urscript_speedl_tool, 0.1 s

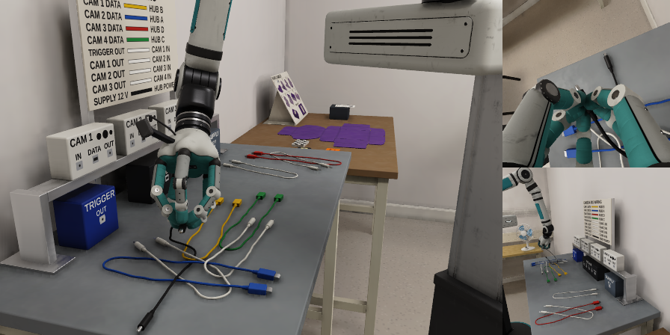R -105 270 618, -3 75 -66, 4 66 75, 12, tips 0 -13 142, 8 -3 141, 11 9 143, -11 9 143, -8 -3 141. Base. Camera 401, 0 29 96, 100 0 0

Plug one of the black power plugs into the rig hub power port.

speedl(in_tool([0.048, 0.062, -0.241, 0.00, 0.41, 0.43]), a=5)
rq_move(255)
set_thumb([0.000, 0.000, 0.000])
set_index([0.000, 0.000, 0.000])
set_middle([0.000, 0.000, 0.000])
set_ring([0.000, 0.000, 0.000])
set_little([0.000, 0.000, 0.000])
set_base([0.000, 0.000, 0.00])
